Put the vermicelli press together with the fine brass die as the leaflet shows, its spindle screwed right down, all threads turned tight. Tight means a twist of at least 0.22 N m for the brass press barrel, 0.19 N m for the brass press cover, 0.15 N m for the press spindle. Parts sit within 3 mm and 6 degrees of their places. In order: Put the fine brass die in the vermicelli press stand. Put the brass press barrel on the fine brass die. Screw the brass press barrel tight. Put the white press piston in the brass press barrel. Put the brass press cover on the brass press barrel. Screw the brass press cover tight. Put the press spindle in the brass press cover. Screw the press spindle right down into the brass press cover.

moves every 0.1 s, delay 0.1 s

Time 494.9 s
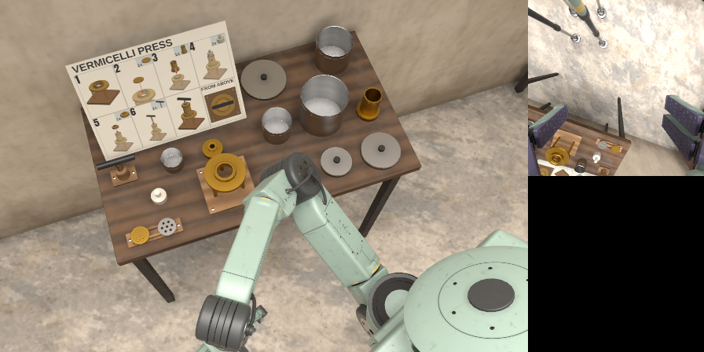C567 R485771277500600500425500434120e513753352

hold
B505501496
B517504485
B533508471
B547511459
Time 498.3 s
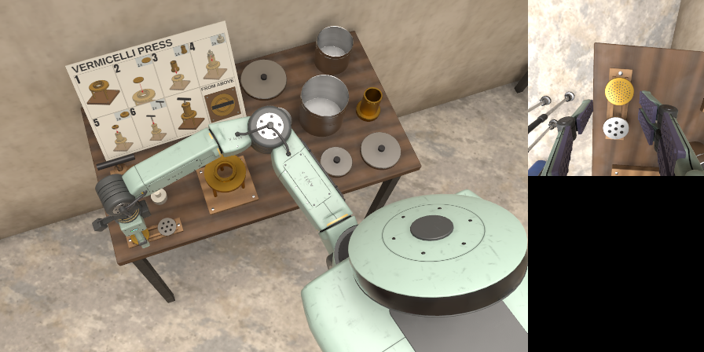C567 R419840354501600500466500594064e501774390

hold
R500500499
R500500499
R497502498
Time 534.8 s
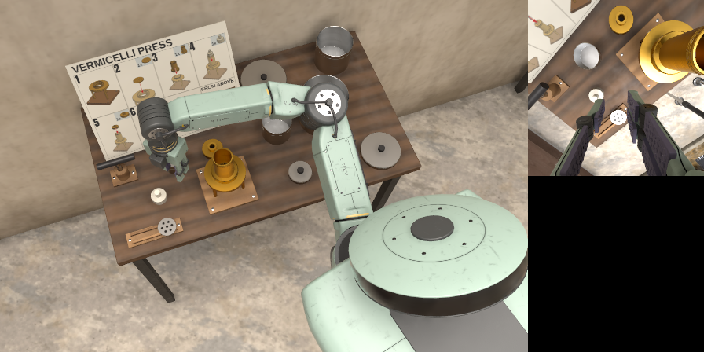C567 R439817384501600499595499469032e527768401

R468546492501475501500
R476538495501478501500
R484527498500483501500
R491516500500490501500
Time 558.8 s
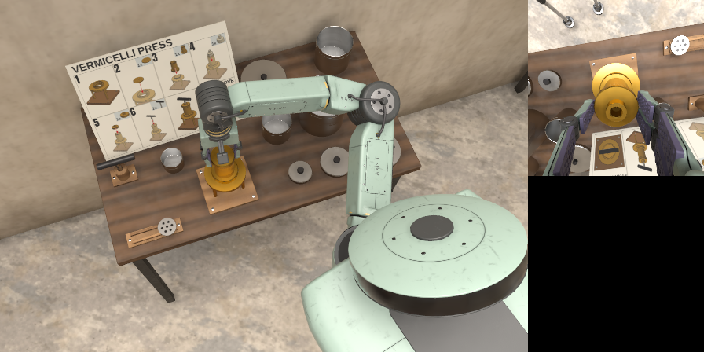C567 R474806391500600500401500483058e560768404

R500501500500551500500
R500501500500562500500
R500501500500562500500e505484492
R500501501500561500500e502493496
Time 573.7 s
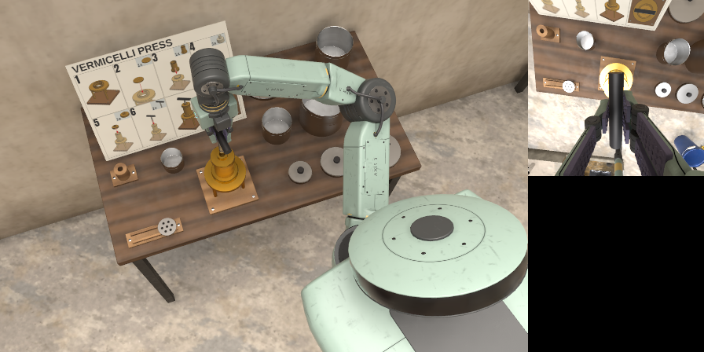C567 R474780392500600500589500545016e555758400

R499508498
R499510499
R500508500
R500507501
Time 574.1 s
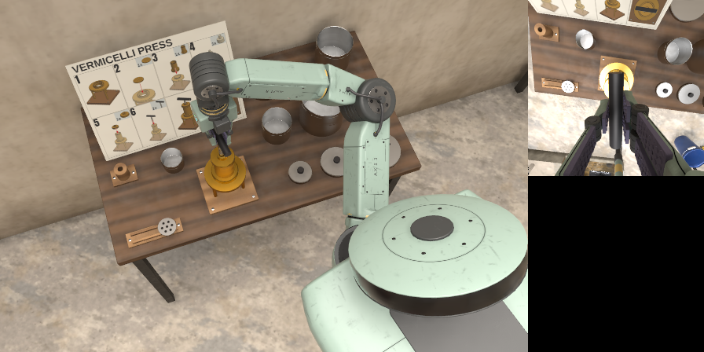C567 R473783392500600500589500545016e555759401

R500506500
hold
R499503500500504500500
R499503500500523500500e503495497
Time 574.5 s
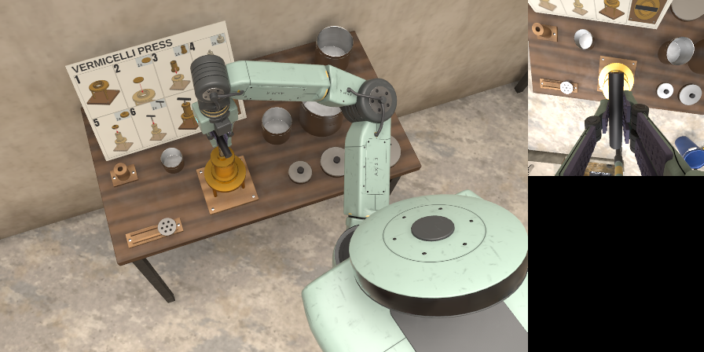C567 R474784392500600500590500545016e556760401

R499503500500544500500
R499503500500556500500
R499503500500559500500
R499503500500559500500e505487493
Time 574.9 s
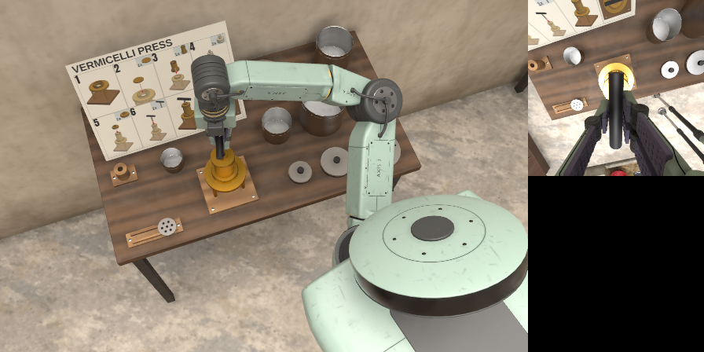C567 R474785392500600500599500484016e560752397

R499503500500555500500e502493496
R498502500499535500500
R498502500
R498502500500503500500
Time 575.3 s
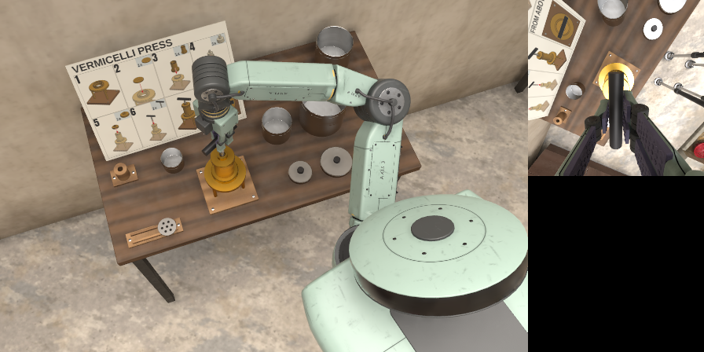C567 R474785392500600500571500430016e561749395

hold
hold
R498502500500500500514
R498502500500500500512
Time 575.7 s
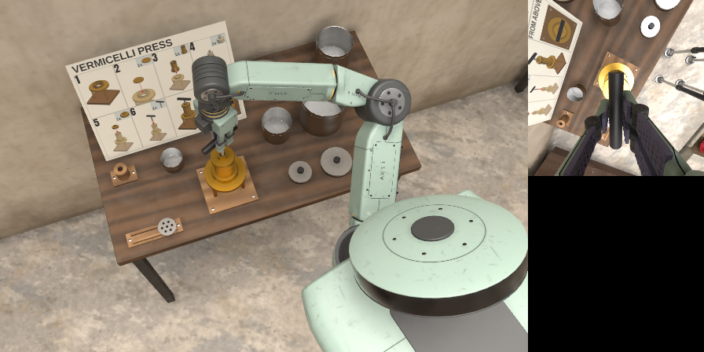C567 R474785392500600500570500429016e561749395

hold
hold
R501500500500500500540
R504500500500500500540
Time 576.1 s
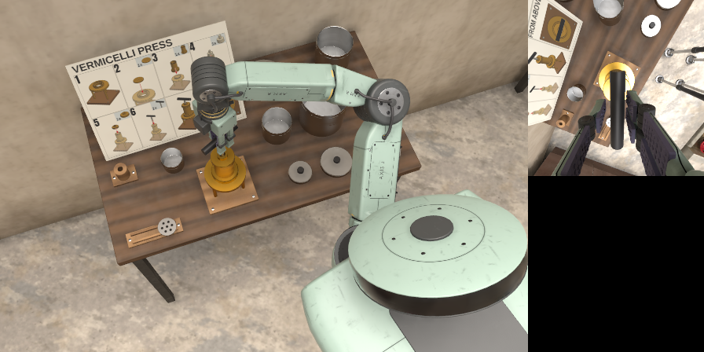C567 R474785392500600500570500429028e560749395

R508500500500500500540
R512500501500500500540
R516500501500500500540
R519499501499500500540
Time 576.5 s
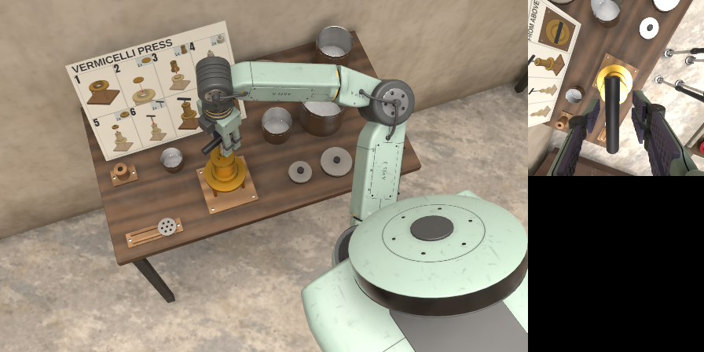C567 R477785392500600500570500429054e565750395

R520499501499500500534
R517499501
R515500499500499500500
R519501493500495499500
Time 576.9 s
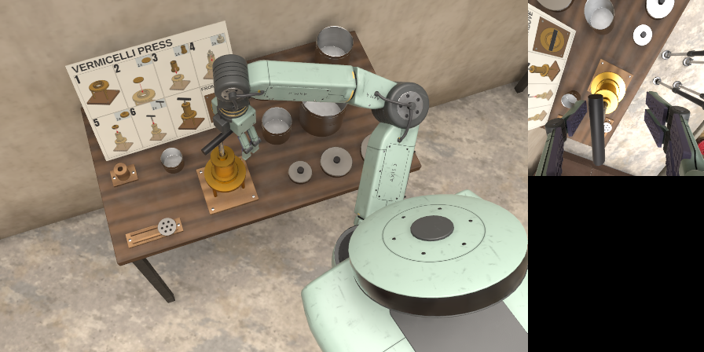C567 R485785392499600500570500429089e572751394

R525501485500491499500e521509499
R523501473500486500500
R512501464500482500500
R490501467500481499500
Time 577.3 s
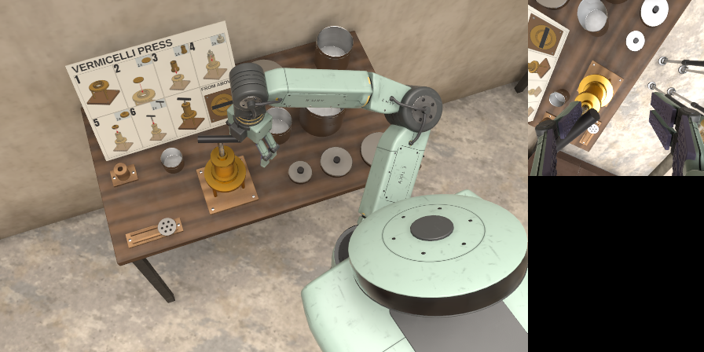C567 R494785384499600500580501441092e579754394

R471502477499481499500
R459503500499481500500
R460503523500481500500e459511514
R474503542500481500500
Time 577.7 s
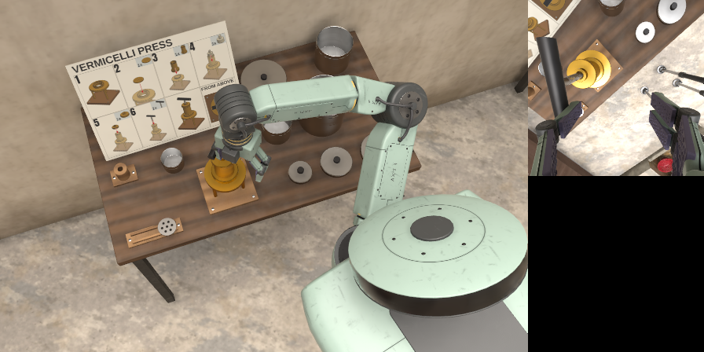C567 R482786379500600500594500465092e563755398

R492503552500481500500
R516503551500481501500e518513504
R535503539501481501500e536506497
R544502517501481501500e544505493
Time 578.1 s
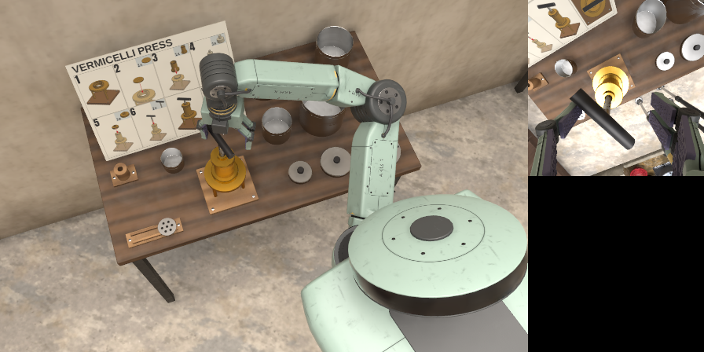C567 R481788398500600499600500493092e568760400

R542502494501482500500e543498487
R526502474501481500500e529495488
R507502464500481499500
R481502467499481499500
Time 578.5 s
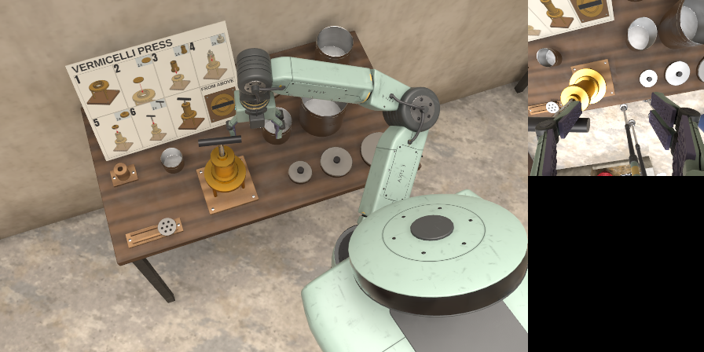C567 R495788394499600500598501520092e579760397

R462503479499481499500
R453502502500481500500
R455501524500481500500
R470501543500481501500
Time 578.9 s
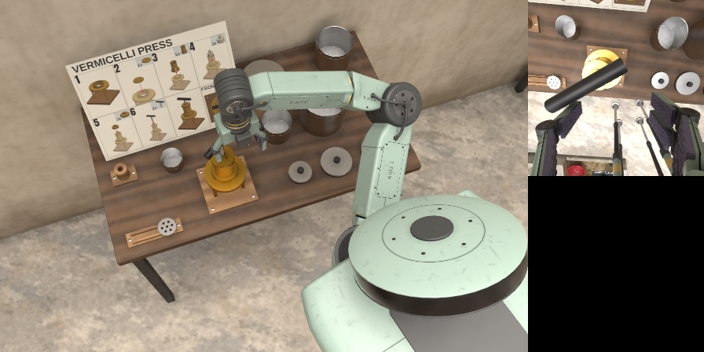C567 R480789390501600500589499546092e562760401

R488502552500481501500e490503503
R514502546500482501500e514501499
R532500534501481501500e529505498
R540501511501481501500e539501493
